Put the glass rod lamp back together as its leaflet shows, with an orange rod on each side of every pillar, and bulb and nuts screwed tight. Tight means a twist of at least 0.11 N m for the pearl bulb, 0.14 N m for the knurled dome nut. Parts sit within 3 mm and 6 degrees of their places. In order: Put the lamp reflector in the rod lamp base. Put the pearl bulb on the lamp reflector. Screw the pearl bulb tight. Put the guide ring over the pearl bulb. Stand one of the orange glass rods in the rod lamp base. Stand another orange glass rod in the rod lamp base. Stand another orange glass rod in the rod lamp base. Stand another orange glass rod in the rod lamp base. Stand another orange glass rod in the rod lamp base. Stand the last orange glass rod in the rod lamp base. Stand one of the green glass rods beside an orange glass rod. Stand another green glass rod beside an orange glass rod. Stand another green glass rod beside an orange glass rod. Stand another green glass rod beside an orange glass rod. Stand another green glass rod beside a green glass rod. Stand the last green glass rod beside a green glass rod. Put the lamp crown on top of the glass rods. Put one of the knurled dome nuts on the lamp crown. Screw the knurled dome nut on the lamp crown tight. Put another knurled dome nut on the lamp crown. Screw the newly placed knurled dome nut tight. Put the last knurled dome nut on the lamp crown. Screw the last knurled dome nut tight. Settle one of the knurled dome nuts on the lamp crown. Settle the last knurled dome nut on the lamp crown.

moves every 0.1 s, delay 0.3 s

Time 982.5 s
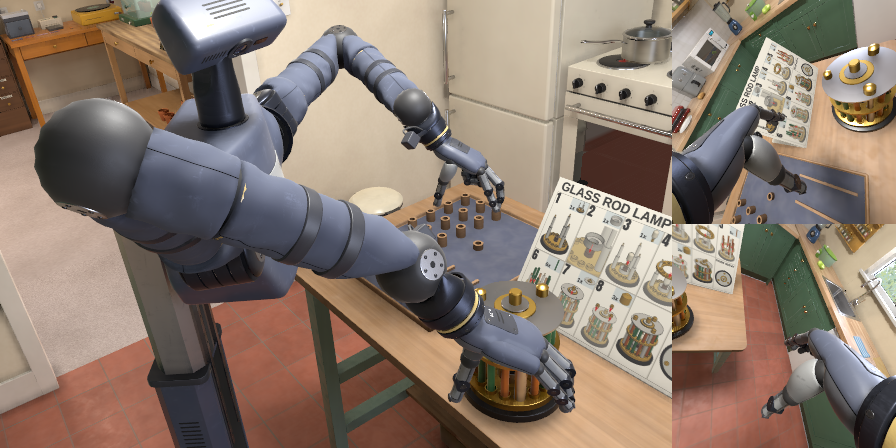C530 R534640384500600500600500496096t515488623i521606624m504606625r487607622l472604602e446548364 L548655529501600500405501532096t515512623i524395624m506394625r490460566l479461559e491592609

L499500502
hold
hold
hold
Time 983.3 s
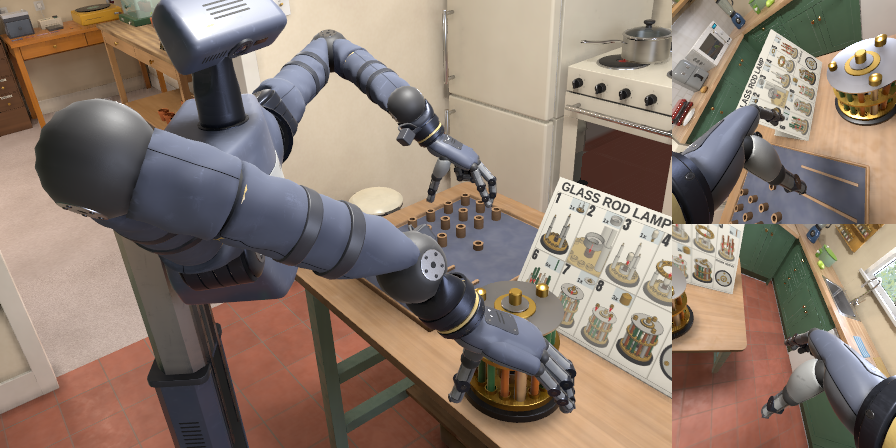C530 R534640384500600500600500496096t515488623i521606624m504606625r487607622l472604602e446548364 L547655532500600500405500531096t515512623i524395624m506394625r490460566l479461559e487593611

hold
hold
hold
hold
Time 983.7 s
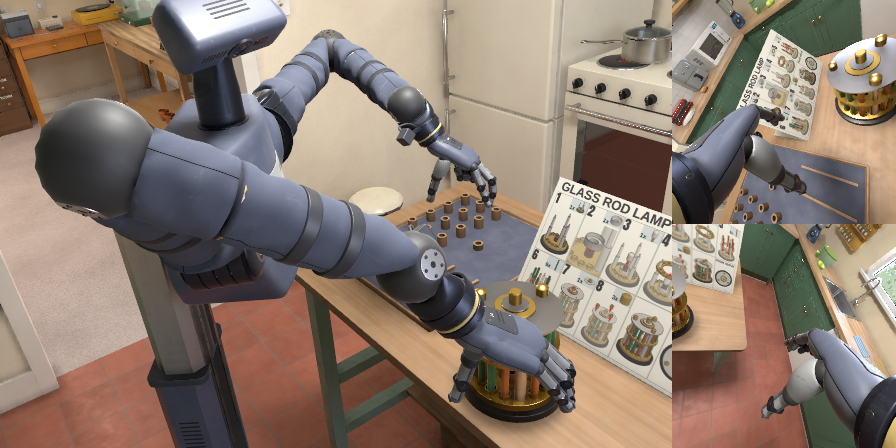C530 R534640384500600500600500496096t515488623i521606624m504606625r487607622l472604602e446548364 L547655532500600500405500531096t515512623i524395624m506394625r490460566l479461559e487593611

done
